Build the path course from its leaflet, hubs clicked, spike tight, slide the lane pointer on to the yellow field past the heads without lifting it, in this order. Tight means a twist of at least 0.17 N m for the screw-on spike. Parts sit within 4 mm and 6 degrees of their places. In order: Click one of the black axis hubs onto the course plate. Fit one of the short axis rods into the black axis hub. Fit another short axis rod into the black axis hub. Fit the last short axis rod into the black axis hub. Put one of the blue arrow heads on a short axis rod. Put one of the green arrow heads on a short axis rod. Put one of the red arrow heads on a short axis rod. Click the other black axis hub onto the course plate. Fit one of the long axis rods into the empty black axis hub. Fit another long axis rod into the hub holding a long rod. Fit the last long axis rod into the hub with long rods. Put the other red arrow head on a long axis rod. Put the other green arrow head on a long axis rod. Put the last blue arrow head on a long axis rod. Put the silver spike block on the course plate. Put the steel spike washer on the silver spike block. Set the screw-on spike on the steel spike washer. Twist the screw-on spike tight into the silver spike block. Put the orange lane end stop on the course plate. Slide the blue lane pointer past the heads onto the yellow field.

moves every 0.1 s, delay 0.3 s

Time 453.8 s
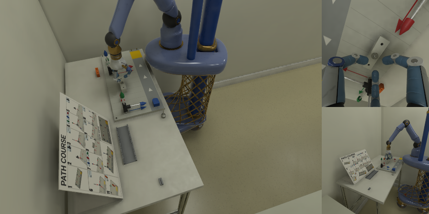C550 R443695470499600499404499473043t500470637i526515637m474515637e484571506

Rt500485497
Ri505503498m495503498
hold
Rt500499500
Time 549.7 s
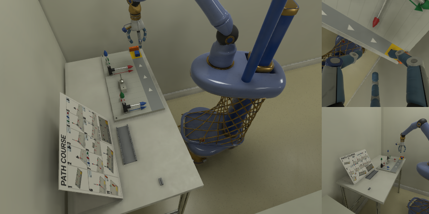C550 R468669524500600500473500596071t500457647i538522647m462521647e536575491

done
